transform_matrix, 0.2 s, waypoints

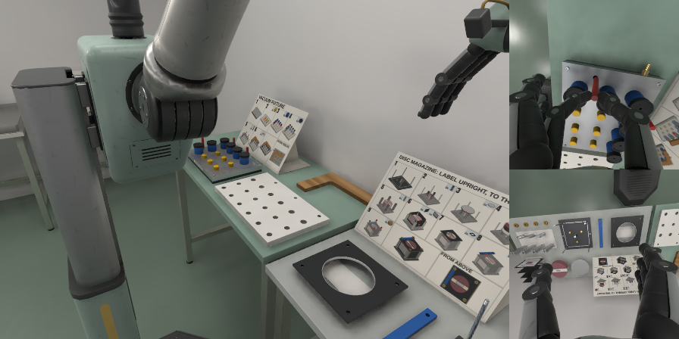R 402 -537 499, 0 0 -100, 0 100 0, 126, tips 0 -75 145, 23 74 147, 0 74 147, -23 74 147. L 433 658 96, -4 -1 -100, 99 9 -4, 6, tips 0 14 144, 23 -78 145, 0 -10 146, -23 -79 145. Base. Camera -68 -729 622, 45 77 -45, 87 -50 1
right matrix: -1.000 0.000 -0.002 0.402 0.000 1.000 0.000 -0.537 0.002 0.000 -1.000 0.499; gripper: 0.126; thumb: 0.000 -0.075 0.145; index: 0.023 0.074 0.147; middle: 0.000 0.074 0.147; ring: -0.023 0.074 0.147
left matrix: -0.092 0.995 -0.042 0.433 0.996 0.092 -0.007 0.658 -0.003 -0.042 -0.999 0.096; gripper: 0.006; thumb: 0.000 0.014 0.144; index: 0.023 -0.078 0.145; middle: 0.000 -0.010 0.146; ring: -0.023 -0.079 0.145
base: 0.000 0.000 0.000

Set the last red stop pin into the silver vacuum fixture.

right matrix: -1.000 0.000 -0.001 0.402 0.000 1.000 0.000 -0.537 0.001 0.000 -1.000 0.499
left matrix: -0.092 0.995 -0.042 0.433 0.996 0.092 -0.007 0.658 -0.003 -0.042 -0.999 0.093; gripper: 0.000; thumb: 0.000 0.000 0.138; middle: 0.000 0.011 0.135
